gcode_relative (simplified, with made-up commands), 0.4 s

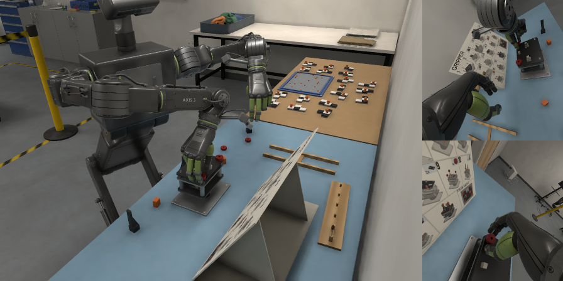R 435 2 128, 0 0 -100, 34 -94 0, 27, tips 14 26 124, 24 68 125, 6 68 126, -10 42 56, -22 42 51. L 365 271 214, 1 0 -100, -80 60 -1, 30, tips 16 -24 124, 23 -69 126, 6 -69 126, -9 -40 66, -21 -39 60. Base. Camera 1053 -429 673, -69 52 -50, 61 79 -2

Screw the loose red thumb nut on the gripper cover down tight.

T1 G91 G1 X-0.1 Y0.4 Z2.6 A-0.1 B0.1 C4.3 S28.5
T1 M100 (thumb) 0.7 -1.2 0.2
T1 M100 (index) 0.0 0.9 0.0
T1 M100 (ring) 0.1 -0.8 4.3
T1 M100 (little) 0.0 -1.4 5.7
T2 G91 G1 X0.0 Y0.0 Z0.0 A0.0 B0.0 C0.0 S29.2
